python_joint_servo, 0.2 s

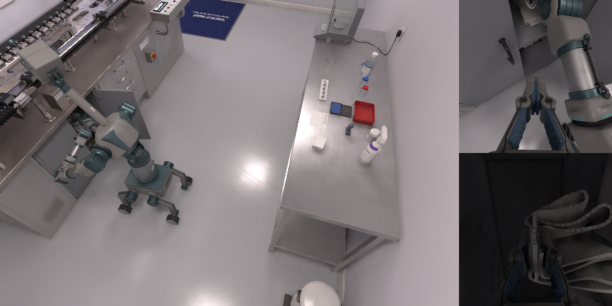R joints 56 -17 30 78 -8 -15 69, 804 -334 576, 94 -33 -13, -13 3 -99, 10. L joints 84 13 -77 123 -156 86 -123, 496 -119 637, 56 -45 -69, -62 -78 1, 0. Torso joints 56. Base. Camera -875 923 2213, 13 -57 -81, -98 -21 0
right.servo_j([0.986, -0.299, 0.526, 1.358, -0.141, -0.254, 1.207])
right.gripper.move(0.010)
left.servo_j([1.464, 0.230, -1.348, 2.148, -2.723, 1.496, -2.144])
left.gripper.move(0.000)
torso.move(0.056)
base.move(0.000, 0.000, 0.000)

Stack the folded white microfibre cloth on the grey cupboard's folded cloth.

right.servo_j([1.010, -0.364, 0.612, 1.309, -0.215, -0.178, 1.196])
right.gripper.move(0.006)
left.servo_j([1.464, 0.229, -1.348, 2.147, -2.723, 1.496, -2.144])
